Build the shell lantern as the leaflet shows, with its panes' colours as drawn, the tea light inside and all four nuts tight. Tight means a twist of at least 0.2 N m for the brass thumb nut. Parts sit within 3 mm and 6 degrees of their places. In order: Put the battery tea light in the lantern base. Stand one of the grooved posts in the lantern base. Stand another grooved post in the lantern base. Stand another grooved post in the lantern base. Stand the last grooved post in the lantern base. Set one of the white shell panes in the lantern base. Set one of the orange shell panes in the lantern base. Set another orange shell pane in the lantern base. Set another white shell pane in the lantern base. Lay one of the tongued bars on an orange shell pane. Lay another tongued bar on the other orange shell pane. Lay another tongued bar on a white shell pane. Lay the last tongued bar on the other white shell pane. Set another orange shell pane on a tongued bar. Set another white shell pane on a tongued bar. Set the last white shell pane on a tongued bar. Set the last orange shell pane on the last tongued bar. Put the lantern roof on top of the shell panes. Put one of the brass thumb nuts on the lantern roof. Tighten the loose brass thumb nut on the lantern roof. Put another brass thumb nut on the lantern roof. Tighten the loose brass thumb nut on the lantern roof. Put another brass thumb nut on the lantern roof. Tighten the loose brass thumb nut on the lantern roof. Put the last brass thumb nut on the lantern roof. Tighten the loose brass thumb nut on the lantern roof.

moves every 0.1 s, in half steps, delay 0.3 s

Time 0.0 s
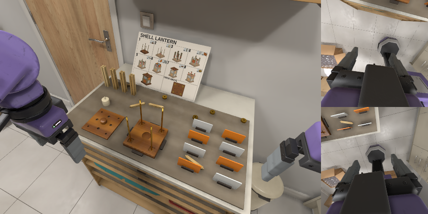C546 R563575274500600500592500460094e565561201 L447588298500600500592500460094e456541215

hold
R500494500e500494500 L500494500
R500480500e500482500 L500482500e500482500
R500462500e500466503 L500464500e500464500
R500446500e498462509 L501448499e500454500
R500438500e494466516 L501438499e499448501
R500440500e495464514 L500438500e497448500
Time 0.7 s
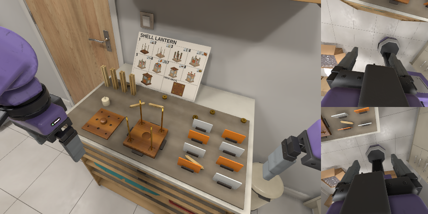C546 R563573274500600500592500460094e565560201 L447585298500600500592500460094e456540215

R500446500e497454506 L500444500e499448501
R500456500e504436487 L500456500e501450499
R500474500e506442481 L500474500e503462500
hold
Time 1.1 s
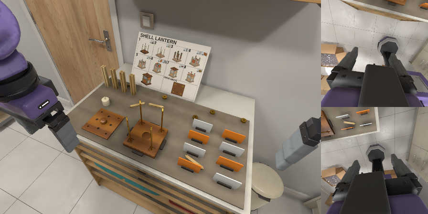C546 R563562274500600501592501460094e564553203 L447574298500600500592500460094e456530215

hold
hold
hold
hold
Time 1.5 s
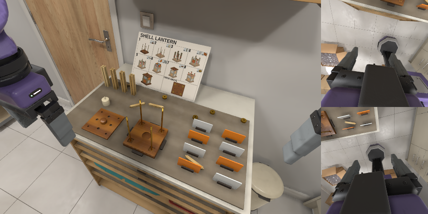C546 R563558274500600500592500460094e565544201 L447570297500600500592500460094e456523215

L500498497
B500500503
B500500511
B500500523
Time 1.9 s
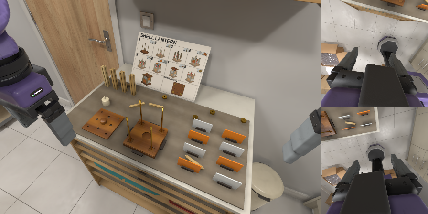C546 R563558274500600500592500460094e565544201 L447570298500600500592500460094e456523215

B500500534
R494498500 L494500500 B500500544
R494498500 L494500497 B500500552
B500500560
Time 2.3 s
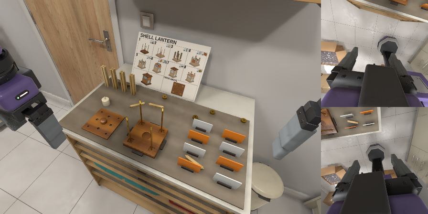C546 R558558277499600500593501464094e563544203 L441570295500600500593500464094e454523213

L499500499 B500500566
R499500499 L499500499 B500500572
B500500576
B500500579
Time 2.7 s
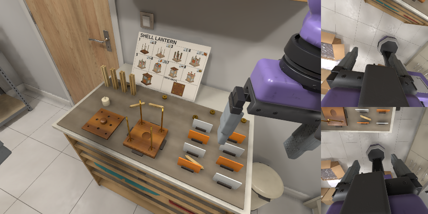C546 R537558285500600500598500480094e555544213 L418570283500600500598500480094e446523206

R499498499 B500500580
B500500579
B500500578
B500500575
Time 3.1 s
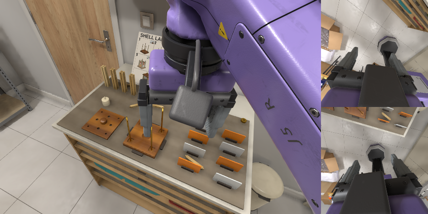C546 R506558290500600500600500503094e541544224 L391570262500600500600500503094e436523193

B500500571
B500500564
B500500557
B500500549
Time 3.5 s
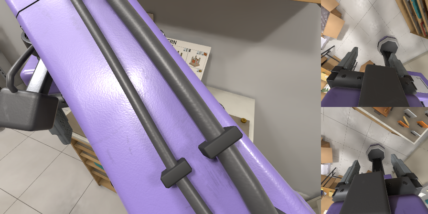C546 R475558289500600500597500526094e524544232 L370570234500600500597500526094e429523177

R504500501 L503498503 B500500540
B500500530
B500500519
L503500503 B500500509
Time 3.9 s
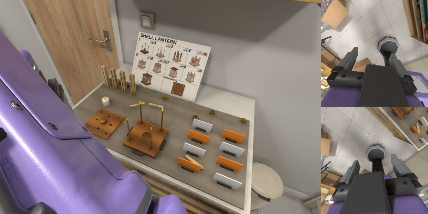C546 R453558283500600500591500542094e510544235 L359570212500600500591500541094e427523165

R504500504 B505500502
B515500499
B527500499
R495504509 B539500499
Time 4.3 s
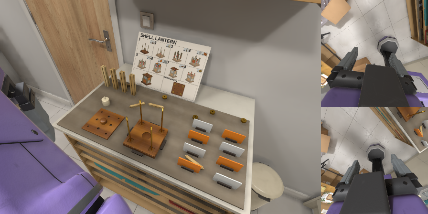C546 R447558280500600500589500546094e505544236 L356570205500600500589500546094e426523160

B549500499
B556500499
L499500504 B561500499
B564500499
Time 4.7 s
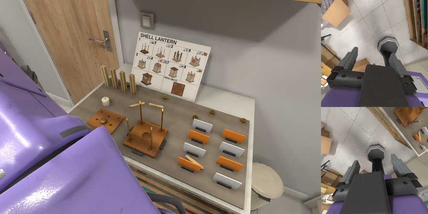C546 R442557292499600500589500546094e501544245 L351570216500600500589500546094e422523170

B565500499
B562500500
B557500500
B550500499
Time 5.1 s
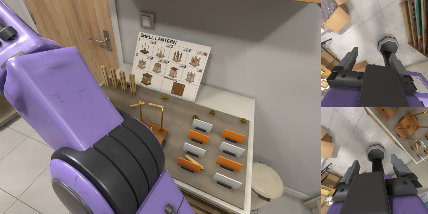C546 R430557316499600500589500546094e489544268 L338570241500600500589500546094e410523193

B541500499
B529500500
B517500500
B506500498
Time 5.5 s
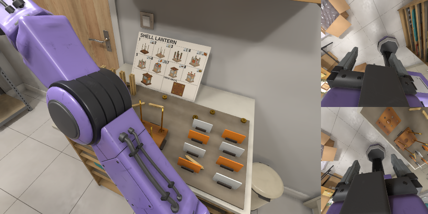C546 R419558338500600500589500546094e478544290 L327570263500600500589500545094e398523215

B502500492
B504500483
B508500472
R501504511 L501502511 B511500461
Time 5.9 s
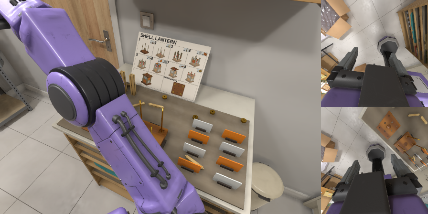C546 R417558344500600500589500545094e474544298 L324570269500600500589500545094e394523223

B514499451
R504502504 L502500507 B516499443
L504498501 B518499437
B520499431
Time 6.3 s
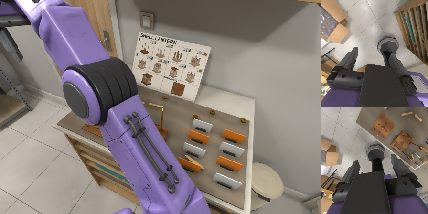C546 R427558351500600500593500537094e479544300 L328570285500600500593500537094e394523231

R503500500 B522499426
B523498422
B523498420
L504500501 B523498421
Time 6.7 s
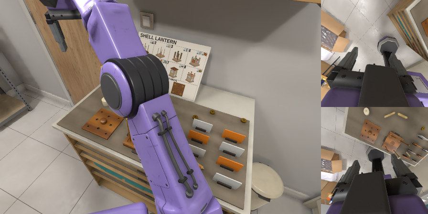C546 R451557363500600500598500518094e492543303 L342570319500600500598500518094e394523252

B523498423
B522498424
B521498428
B519498434
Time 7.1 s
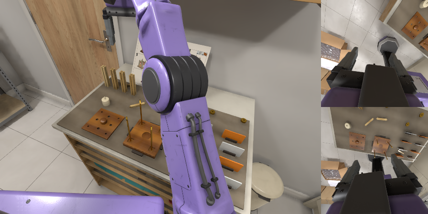C546 R483558373500600500600500494094e508543304 L366570356500600500600500494094e401523278

B517499441
B515499448
R497498497 L496498496 B513499455
B510499465
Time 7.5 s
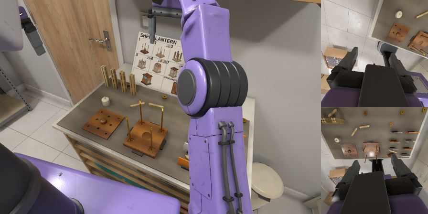C546 R513558374500600500596501473094e522543301 L394570382500600500596500472094e412523299

B507499476
R496500499 B504499486
R493498499 L493498496
hold
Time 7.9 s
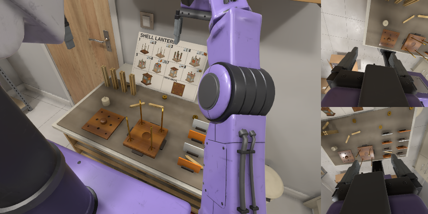C546 R530558372500600500592501461094e531543299 L413570395500600500592500461094e422523311

hold
hold
hold
B500500500
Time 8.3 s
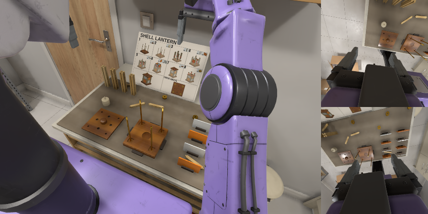C546 R530558371500600500592500460094e532544298 L414570396500600500591500459094e423523313

R504502498
R514508497497504500500
R535522494494510503500
R558538490490514505500e545494489
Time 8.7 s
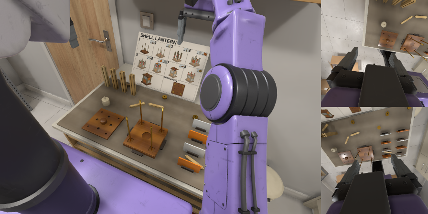C546 R531558372500600500592500460094e532544298 L415570396500600500591500459094e423523313

R579554485487516505500e563492481
R590568479485518505500e575492474
R593580469486516503500e585490466
R592590462487512502500e591494456
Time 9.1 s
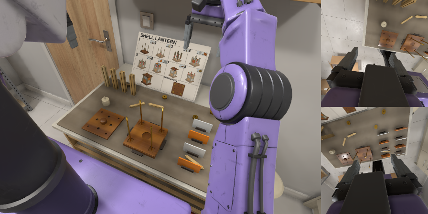C546 R538562370498600496589500454094e536543297 L414570396500600500591500459094e423523313

R584598455492508500500e597502447
R574600451496502499500e598506443
R560600449501496499500e595512437
R546592453506490497500e588518436
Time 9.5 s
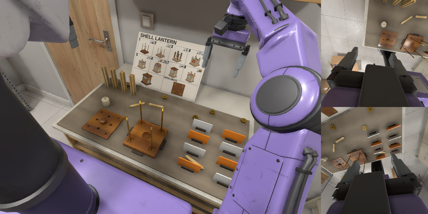C546 R555578365495599488584498446094e551541291 L414570396500600500591500459094e423523313

R532582456511486497500e581524438
R518568462514482497500e569526442
R508554470515482495500e557524446
R502540477514484497500e543522458
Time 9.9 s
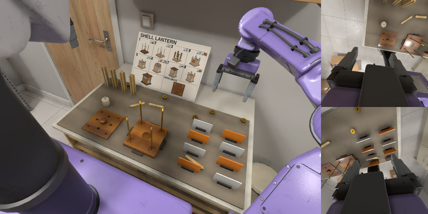C546 R566596356496599489585497448094e569543280 L415570396500600500591500459094e423523313

R498528485513488498500
R497516492
R498506496503496500500
hold
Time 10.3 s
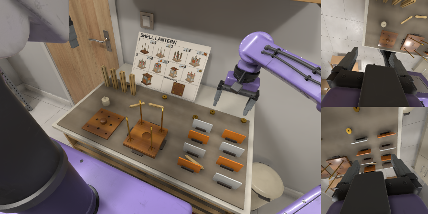C546 R567606350500600498591499458094e580548270 L415570396500600500591500459094e423523313

R500500500
hold
hold
L500502500
L499518501496500502500e492502509
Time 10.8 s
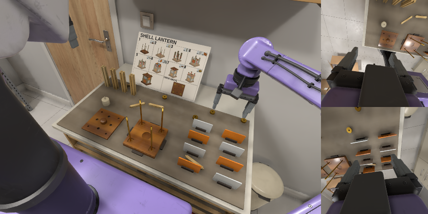C546 R567607350500600500592500460094e582549267 L414570396500600500591500459094e423523313

L497546506487498505500e481504524
L498582509480496507500e468510541
L501614511475498510500e453516557
L505640507472500513500e440526569
L512652505474504514500e427538577
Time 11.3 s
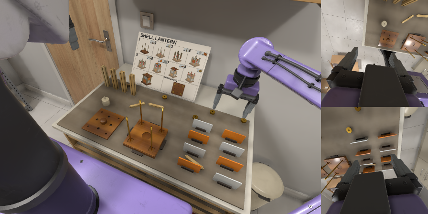C546 R567607350500600500592500460094e582549267 L414573396499600497592500460094e422524315

L521656500479506514500e419550580
L531652501488508510500e412562579
L541640502499510504500e407572572
L550620508510510498500e408578562
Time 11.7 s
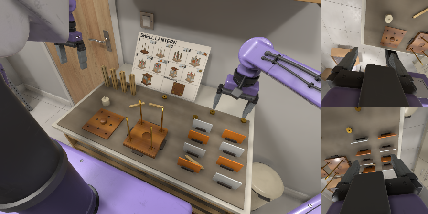C546 R567607350500600500592500460094e582549267 L415597397491598480592500460094e412528327

L554598514518506492500e409582550
L555572520525500487500e415582537
L549550526529496483500e423578525
L541530526527494482500e434568513
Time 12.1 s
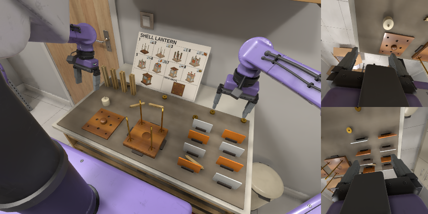C546 R567607350500600500592500460094e582549267 L422623398485596476589502455094e396541341

L531516525523494483500e448554507
L521506519518494486500e463538502
L510502512e479522500
L506500505506498497500
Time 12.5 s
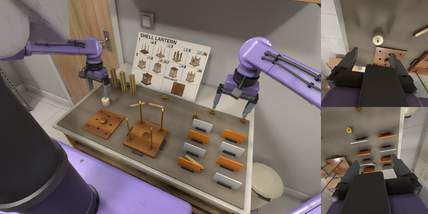C546 R567607350500600500592500460094e582549267 L431634402494599492590502456094e382555346

L501500501
R500500500
hold
hold
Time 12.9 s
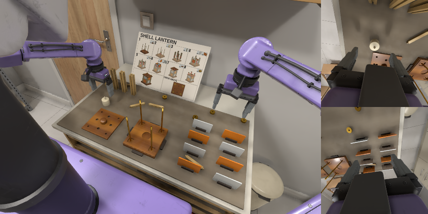C546 R567607350500600500592500460094e582549267 L434635405500600499591500459094e378560347

L499510499500500500464
L501520499
L501526499
L501524501
